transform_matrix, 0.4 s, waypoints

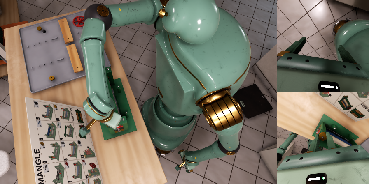R 438 106 1036, 0 0 -100, 66 -75 0, 24. L 75 344 423, 1 1 -100, 0 -100 -1, 110. Base. Camera 402 331 1765, -15 -39 -91, -94 35 1
right matrix: 0.752 0.659 0.001 0.438 0.659 -0.752 -0.001 0.106 0.000 0.001 -1.000 1.036; gripper: 0.024
left matrix: 1.000 0.000 0.009 0.075 0.000 -1.000 0.005 0.344 0.009 -0.005 -1.000 0.423; gripper: 0.110
base: 0.000 0.000 0.000

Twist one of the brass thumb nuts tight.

right matrix: 0.977 -0.212 0.008 0.438 -0.212 -0.977 0.000 0.105 0.008 -0.002 -1.000 1.035; gripper: 0.000
left matrix: 1.000 0.000 0.009 0.075 0.000 -1.000 0.005 0.343 0.009 -0.005 -1.000 0.423
